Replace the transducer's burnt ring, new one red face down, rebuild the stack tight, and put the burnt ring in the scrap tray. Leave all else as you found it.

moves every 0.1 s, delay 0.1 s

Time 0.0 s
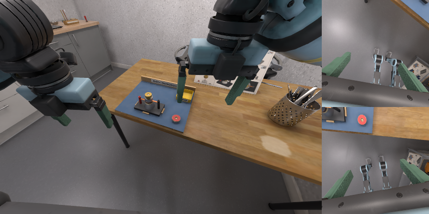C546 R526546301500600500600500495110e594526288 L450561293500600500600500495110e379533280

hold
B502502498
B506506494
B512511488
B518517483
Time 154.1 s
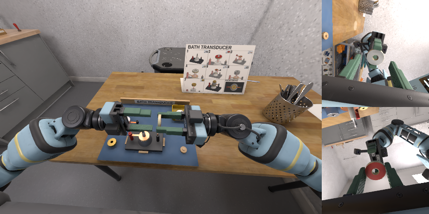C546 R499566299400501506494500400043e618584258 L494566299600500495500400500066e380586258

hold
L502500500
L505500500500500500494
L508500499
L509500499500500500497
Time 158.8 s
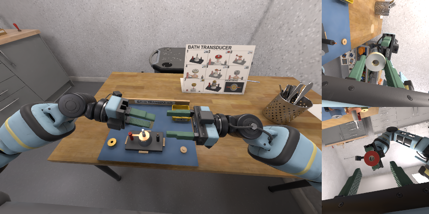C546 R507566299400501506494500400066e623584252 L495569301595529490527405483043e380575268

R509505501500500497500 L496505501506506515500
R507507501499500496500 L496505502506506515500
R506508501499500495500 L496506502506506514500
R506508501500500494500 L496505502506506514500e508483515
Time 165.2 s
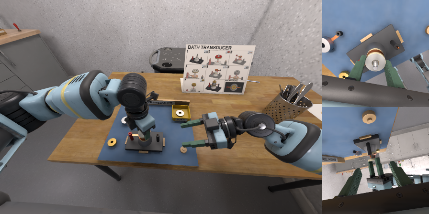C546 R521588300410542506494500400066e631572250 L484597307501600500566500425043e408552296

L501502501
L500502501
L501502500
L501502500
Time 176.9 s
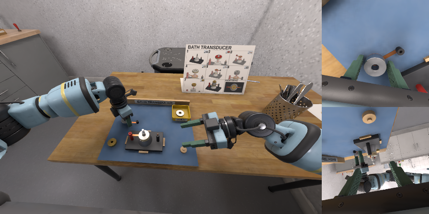C546 R521588300410542506494500400066e631572250 L457615334500600500566500425054e395558289

L499500500500500500460
L500500500500500500490
L500500500500500500490
L500500500500500500490
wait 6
L500498500
L500497500
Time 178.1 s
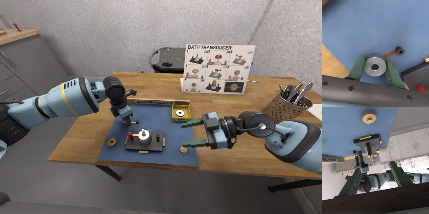C546 R521588300410542506494500400066e631572250 L457615334500600500566500425045e395558289

L500495501
L500495500
hold
hold
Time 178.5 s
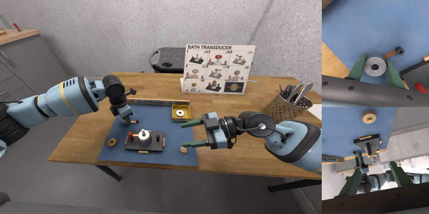C546 R521588300410542506494500400066e631572250 L456614334500600500566500425045e395557289

L500498500
hold
hold
hold
L501493500
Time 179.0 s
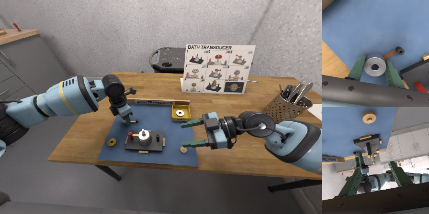C546 R521588300410542506494500400066e631572250 L456614334500600500566500425045e395557289

L501486500
L501478500
L500473500
L501469499
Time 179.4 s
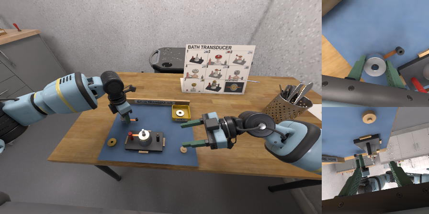C546 R521588300410542506494500400066e631572250 L457608334500600500566500425045e394555289

L502469498
L504469495
L507470492e502484503
L510472489
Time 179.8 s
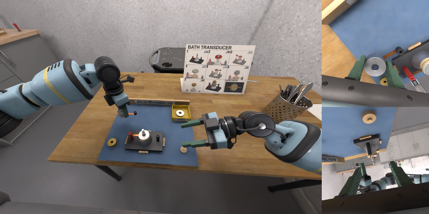C546 R521588300410542506494500400066e631572250 L458595333500600500566500425045e395550290

L512474487
L517481484
L520489480
L522495478
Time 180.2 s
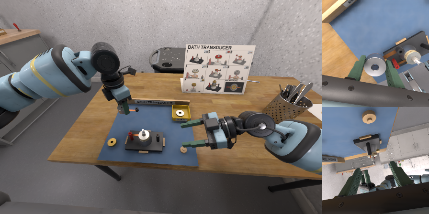C546 R521588300410542506494500400066e631572250 L463585327500600500566500425045e397544291

L521497478
L522498478
L523499477
L523500477
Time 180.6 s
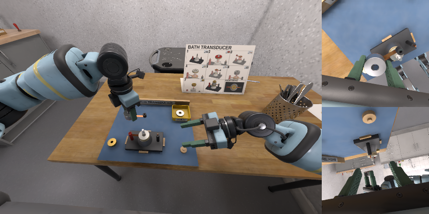C546 R521588300410543506494500400066e631572250 L473583318500600500566500425045e401544294

L521500479e514497506
L518504482500500500500
L513508487
L507511492
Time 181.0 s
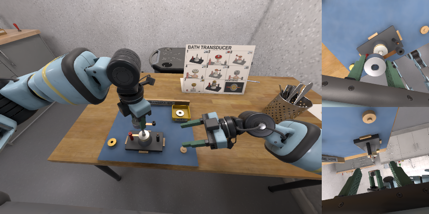C546 R521588300410542506494500400066e631572250 L482584309500600500566500425045e407544296

L502510497
L500506500
hold
L500499500
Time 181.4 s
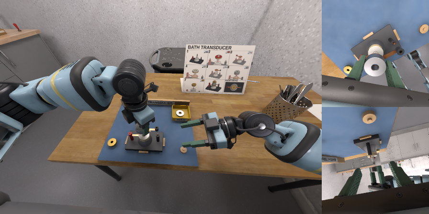C546 R521588300410543506494500400066e631572250 L483588307500600500566500425045e408547297

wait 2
L501500500
L501501500
L502502501
L502503501
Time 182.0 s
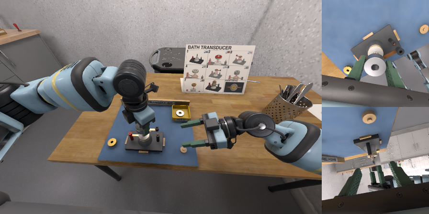C546 R521588300410542506494500400066e631572250 L484589307500600500566500425045e409547297

L501504500
L501504500
L500504500
L500504500
